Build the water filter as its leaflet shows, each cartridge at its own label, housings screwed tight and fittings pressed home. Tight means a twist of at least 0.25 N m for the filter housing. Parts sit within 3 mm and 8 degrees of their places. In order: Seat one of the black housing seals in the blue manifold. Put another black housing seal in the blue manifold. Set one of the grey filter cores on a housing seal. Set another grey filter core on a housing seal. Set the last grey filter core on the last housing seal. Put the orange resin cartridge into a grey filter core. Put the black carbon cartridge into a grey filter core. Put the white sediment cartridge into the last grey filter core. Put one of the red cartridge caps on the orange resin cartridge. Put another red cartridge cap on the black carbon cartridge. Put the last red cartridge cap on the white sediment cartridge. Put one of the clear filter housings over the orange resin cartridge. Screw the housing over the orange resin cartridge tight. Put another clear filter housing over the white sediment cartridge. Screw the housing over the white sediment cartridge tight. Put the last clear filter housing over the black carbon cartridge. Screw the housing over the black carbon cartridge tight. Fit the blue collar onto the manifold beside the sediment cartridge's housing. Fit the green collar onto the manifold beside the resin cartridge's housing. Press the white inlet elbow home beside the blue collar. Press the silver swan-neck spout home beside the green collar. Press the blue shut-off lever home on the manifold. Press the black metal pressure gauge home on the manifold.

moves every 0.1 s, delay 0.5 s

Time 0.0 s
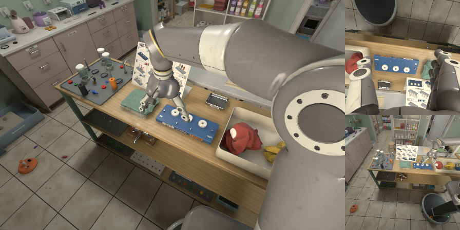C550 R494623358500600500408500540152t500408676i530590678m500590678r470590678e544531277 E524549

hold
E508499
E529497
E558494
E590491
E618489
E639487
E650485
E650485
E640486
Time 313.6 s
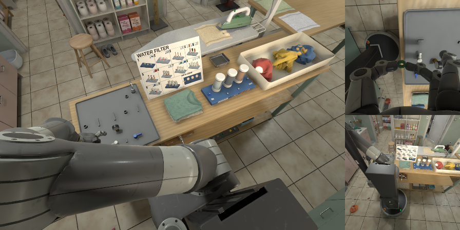C560 R417691305513599504466501594016t500477658i530601673m500516660r470600674e457550255 E474560

B487500499
B497500494
B501500484
B501500471
B500500458
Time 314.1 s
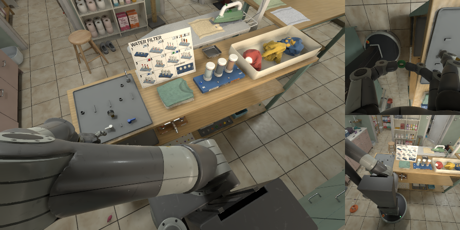C560 R416691306513599505466500594016t500477658i530601673m500516660r470600674e455550258 E474560

R501500501 B500500447
R501500502 B500500439
B500500433
B500500428
B500500425
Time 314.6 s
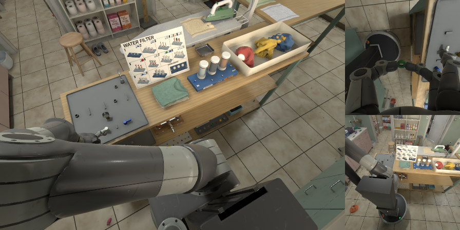C560 R417691305513599505466500594016t500477658i530601673m500516660r470600674e457550255 E474560

B500500426
B500500429
B500500433
B500500441
B500500450
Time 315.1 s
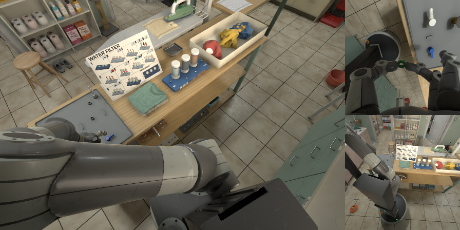C560 R417691306513599505466500594016t500477658i530601673m500516660r470600674e457550254 E474560

B500500461
B500500473
R500500499 B500500485
R499500498 B504500496
B514500501
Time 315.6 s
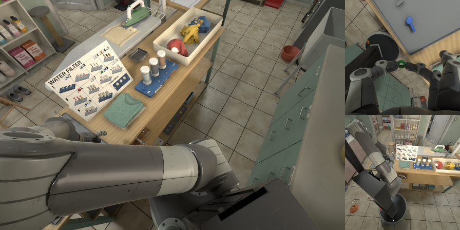C560 R417691306513599505466500594016t500477658i530601673m500516660r470600674e457550254 E474560

B528500501
B542500501
B552500501
R500500502 B556500501
B556500501
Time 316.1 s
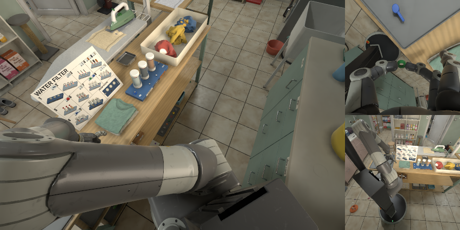C560 R416691305513599505466500594016t500477658i530601673m500516660r470600674e456550256 E474560

B553500501
B546500501
B534500500
B519500500
hold
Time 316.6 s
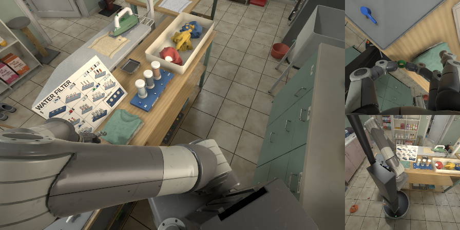C560 R417691305513599505466500594016t500477658i530601673m500516660r470600674e458550253 E474560

hold
hold
hold
E501501
E516502
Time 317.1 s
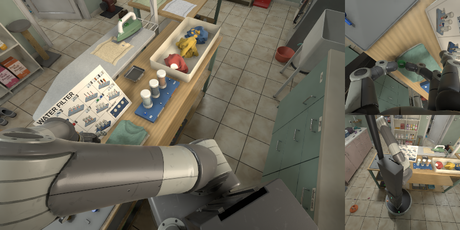C560 R417691305513599504466501594016t500477658i530601673m500516660r470600674e457550255 E474560

E545505
R500500500 E578508
E604511
E613512
E602511
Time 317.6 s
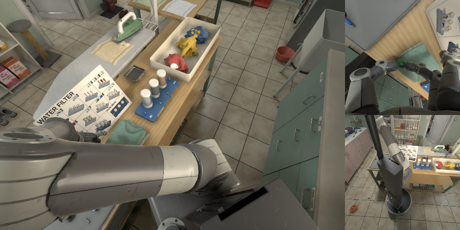C560 R417691305513599505466500594016t500477658i530601673m500516660r470600674e457550256 E474560

E573508
hold
hold
hold
hold
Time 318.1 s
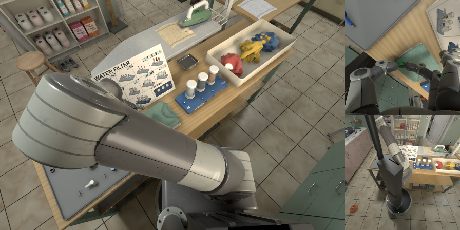C563 R459690336514599498512500599016t500477658i530601673m500516660r470600674e472549274 E501563

hold
hold
Rt500504498m500496499
hold
hold
R502497501500501500500
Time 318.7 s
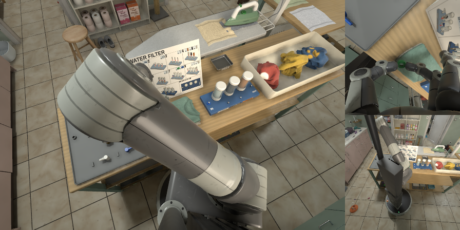C564 R479690343513599496531500595016t500477658i530601673m500516660r470600674e480549279 E512564

R506492502500503500500
R516487506500508500500
R530485512500514500500
R543485518500521500500
R551487521500525500500
R555488522500527500500
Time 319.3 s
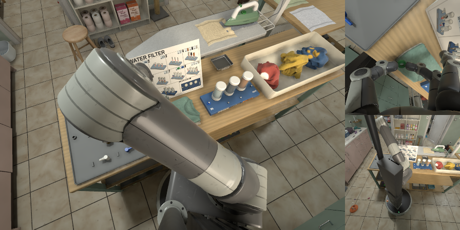C564 R479690343513599496531500595016t500478658i530601673m500517661r470600674e481549279 E512564

R556490523500528500500e511502525
R557491523500528500500e510506527
R557492523500527500500e512508529
R557492524500527500500
R557493523500528500500
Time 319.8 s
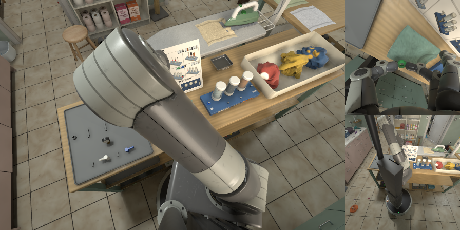C564 R498682351511599492559500581016t500478658i530601673m500517661r470600674e487545284 E512564

R557494523501528500500
R557494523501527499500
R557494523500527499500
R557495523500528500500
R557495523501528500500t500502499i500499500m500494497e525520534
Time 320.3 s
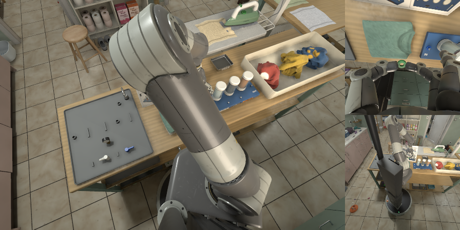C564 R529676363505599487592500539016t500478658i530601673m500517661r470600674e495548300 E512564

R557495522501527500500
R556496522501528500500
R557497522501528499500
R558498522501528499500
R557501523501528500500
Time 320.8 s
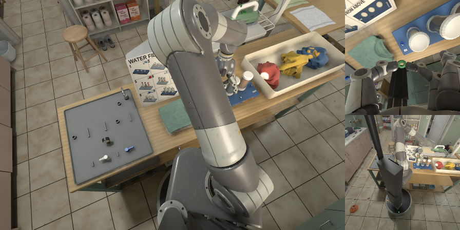C564 R560673376498599486599500486016t500478658i530601673m500517661r470600674e507556320 E512564

R556505523501527500500
R555510522501527499500
R552517521502526499500e544538518
R548526519502524499500
R538536515501519499500
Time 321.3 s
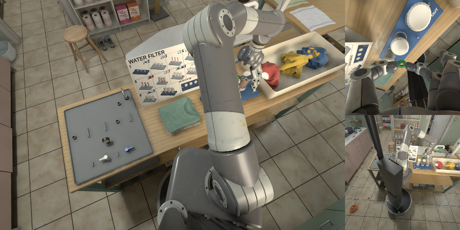C564 R589671387492599489581500441016t500477658i530600674m500517660r470600674e526569337 E512564

R524545511502512500500
R511550506502506499500
R503551502
R499543501
R499528501
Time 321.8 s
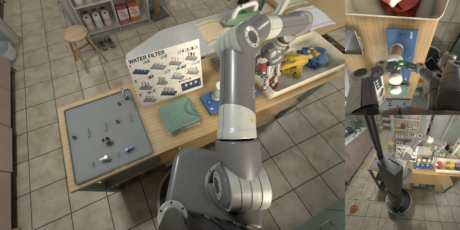C564 R621679401488599494536499407016t500477658i530600674m500516660r470600674e552589348 E512564

R499514501
R499506500
R499503500
hold
hold
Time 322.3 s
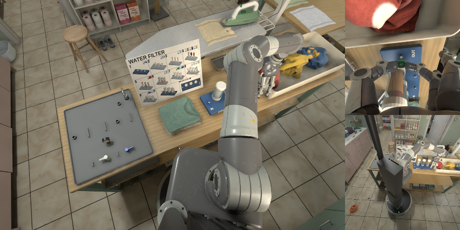C564 R629702403488599496525499403016t500477658i530600673m500516660r470600674e561606350 E512564

hold
hold
hold
hold
R499502500499500500500
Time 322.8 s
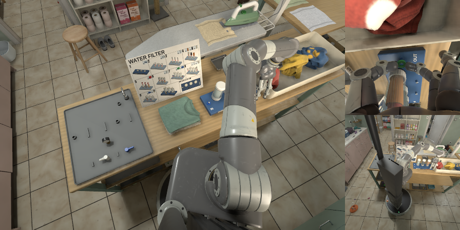C564 R628708404488599497525500403016t500477658i530600673m500516660r470600674e561608350 E512564

R499504500498500500500
R500505500498500500500
R500504500e501508501
R500504499
R500503500
hold
R500501500
hold
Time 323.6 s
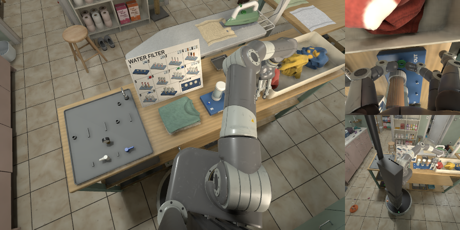C564 R628710404488599495525498403016t500477658i530600673m500516660r470600674e562610350 E512564

hold
hold
R500501500
R500503500
R500505500
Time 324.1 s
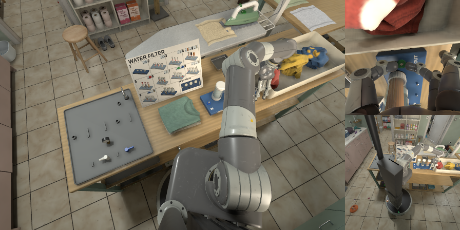C564 R628711404489599495525498403016t500477658i530600673m500516660r470600674e562611350 E512564

R500506500
R500505500
R500504500
hold
hold
